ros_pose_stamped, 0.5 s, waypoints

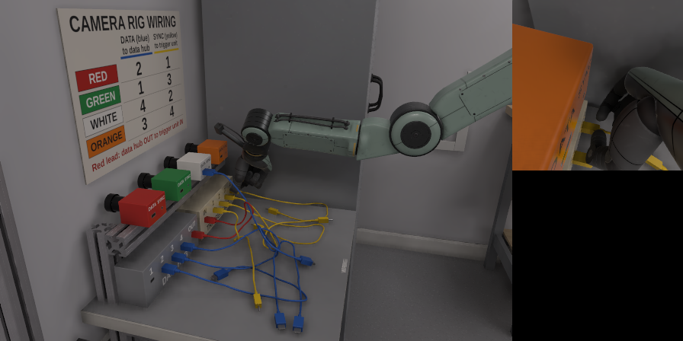R 831 127 48, 35 19 -92, 17 -97 -14, 7, tips 19 38 127, 24 74 131, 8 54 77, -13 52 69. Camera 197 963 512, 53 -77 -36, -83 -56 0
pose: {position: {x: 0.8310, y: 0.1266, z: 0.0482}, orientation: {x: -0.976, y: -0.072, z: -0.187, w: 0.086}}
gripper: {position: 0.0068}
thumb: {thumb_x: 0.0192, thumb_y: 0.0383, thumb_z: 0.1273}
index: {index_x: 0.0241, index_y: 0.0744, index_z: 0.1310}
middle: {middle_x: 0.0078, middle_y: 0.0541, middle_z: 0.0771}
ring: {ring_x: -0.0134, ring_y: 0.0516, ring_z: 0.0687}

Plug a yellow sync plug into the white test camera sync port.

pose: {position: {x: 0.7650, y: 0.1299, z: 0.0804}, orientation: {x: -0.980, y: -0.059, z: -0.177, w: 0.064}}
gripper: {position: 0.0077}
thumb: {thumb_x: 0.0218, thumb_y: 0.0369, thumb_z: 0.1287}
index: {index_x: 0.0240, index_y: 0.0748, index_z: 0.1309}
middle: {middle_x: 0.0078, middle_y: 0.0525, middle_z: 0.0883}
ring: {ring_x: -0.0134, ring_y: 0.0484, ring_z: 0.0797}
